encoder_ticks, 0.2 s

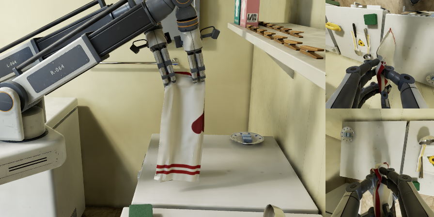R joints 47 120 157 13 -109 85, 457 -536 367, 28 0 -96, -58 -80 -17, 0, tips 0 -7 147, 12 6 148, -12 6 147. L joints -58 113 272 13 -89 -69, 388 -484 362, 2 -45 -89, 65 69 -33, 0, tips 0 8 147, 12 -8 148, -12 -7 148. Torso joints 652. Camera -296 -1256 575, 62 73 -28, 76 -65 -1
2585,3417,157,2191,810,3016,0,0,-7,147,12,6,148,-12,6,147,1383,3332,272,2193,1032,1262,0,0,8,147,12,-8,148,-12,-7,148,652

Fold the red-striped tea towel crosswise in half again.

2564,3388,162,2186,812,3034,0,0,6,142,12,-5,144,-12,-1,144,1398,3315,273,2189,1028,1245,0,0,-4,142,12,2,145,-12,0,145,652
